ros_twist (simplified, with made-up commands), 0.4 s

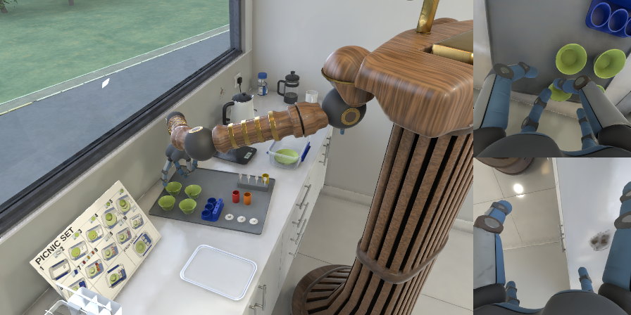R 607 -424 120, -1 2 -100, 90 -43 -2, 195, tips 0 -110 179, 146 0 158, 0 110 179, -146 0 157. L 725 490 107, -1 0 -100, -99 -14 1, 13, tips 0 17 179, 52 0 179, 0 -15 179, -102 0 179. Base. Camera -478 1032 1102, 67 -47 -57, -59 -81 -2

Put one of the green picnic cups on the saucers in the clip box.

right_twist: {linear: {x: 0.000, y: 0.001, z: 0.001}, angular: {x: 0.00, y: 0.00, z: 0.00}}
right_gripper: {position: 0.195}
right_thumb: {thumb_x: 0.000, thumb_y: 0.000, thumb_z: 0.000}
right_index: {index_x: 0.000, index_y: 0.000, index_z: 0.000}
right_middle: {middle_x: 0.000, middle_y: 0.000, middle_z: 0.000}
right_ring: {ring_x: 0.000, ring_y: 0.000, ring_z: 0.000}
left_twist: {linear: {x: 0.024, y: 0.123, z: -0.008}, angular: {x: 0.00, y: -0.01, z: 0.05}}
left_gripper: {position: 0.012}
left_thumb: {thumb_x: 0.000, thumb_y: 0.000, thumb_z: 0.000}
left_index: {index_x: 0.000, index_y: 0.000, index_z: 0.000}
left_middle: {middle_x: 0.000, middle_y: 0.000, middle_z: 0.000}
left_ring: {ring_x: 0.000, ring_y: 0.000, ring_z: 0.000}
cmd_vel: {linear: {x: 0.000, y: 0.000}, angular: {z: 0.000}}
